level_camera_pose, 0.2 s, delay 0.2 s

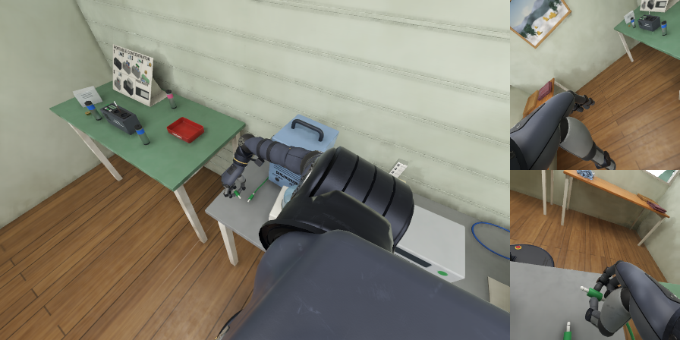R -76 715 466, 15 97 -21, -82 0 -57, 3, tips 18 33 106, 18 58 108, 6 44 63, -10 43 56, -22 42 51. L -438 267 -60, 0 100 0, 85 0 -53, 96, tips 15 12 123, 21 -106 124, 4 -106 125, -13 -107 122, -28 -104 102. Base. Head -58 50. Camera 790, 0 77 64, 100 0 0
R481679367515597479418500443003t500500500i500500500m500500500r500500500l500500500 L391567235500600500585500447096t500500500i500500500m500500500r500500500l500500500 B500500500 E500500

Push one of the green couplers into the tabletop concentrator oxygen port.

R484677365521597484437500422000t500503498i501495497l500500499 L390567235 E501500
